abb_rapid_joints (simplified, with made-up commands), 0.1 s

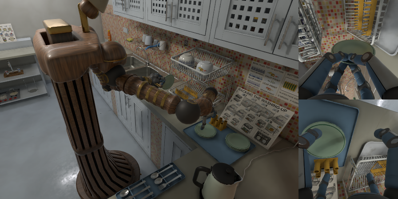R joints 73 85 -106 103 93 -56 -30, 668 -391 135, 20 33 -92, 52 77 38, 180, tips 0 -101 179, 99 0 179, 0 100 179, -100 0 179. L joints 56 29 -106 129 -39 -88 100, 660 87 231, 94 18 -30, -11 -66 -74, 6, tips 0 11 178, 11 0 178, -1 -14 177, -13 -2 178. Torso joints 405. Base. Camera -224 -1110 980, 44 72 -54, 85 -52 0
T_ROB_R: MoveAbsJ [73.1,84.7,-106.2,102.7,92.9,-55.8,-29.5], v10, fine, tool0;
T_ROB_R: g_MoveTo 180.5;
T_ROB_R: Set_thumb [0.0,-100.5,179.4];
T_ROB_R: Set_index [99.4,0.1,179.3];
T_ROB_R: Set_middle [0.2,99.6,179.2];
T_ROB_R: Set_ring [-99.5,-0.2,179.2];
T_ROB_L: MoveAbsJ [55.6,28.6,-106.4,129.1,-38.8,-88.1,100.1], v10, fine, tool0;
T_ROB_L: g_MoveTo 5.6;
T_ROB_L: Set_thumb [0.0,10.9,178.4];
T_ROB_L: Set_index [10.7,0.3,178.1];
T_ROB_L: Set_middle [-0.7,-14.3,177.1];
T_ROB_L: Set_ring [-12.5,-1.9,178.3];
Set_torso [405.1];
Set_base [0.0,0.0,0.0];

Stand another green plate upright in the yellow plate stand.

T_ROB_R: MoveAbsJ [67.5,87.3,-108.7,98.6,90.4,-60.2,-24.2], v300, fine, tool0;
T_ROB_R: g_MoveTo 180.7;
T_ROB_R: Set_index [100.2,-0.7,179.2];
T_ROB_R: Set_middle [-0.1,100.3,179.0];
T_ROB_R: Set_ring [-99.9,-0.2,179.2];
T_ROB_L: MoveAbsJ [55.7,28.6,-106.5,129.1,-38.9,-88.1,100.2], v10, fine, tool0;
T_ROB_L: g_MoveTo 0.4;
T_ROB_L: Set_thumb [1.0,-5.1,168.4];
T_ROB_L: Set_index [-8.5,0.9,166.0];
T_ROB_L: Set_middle [6.3,-1.3,169.1];
T_ROB_L: Set_ring [8.4,7.1,165.3];
Set_base [0.1,-0.1,0.0];
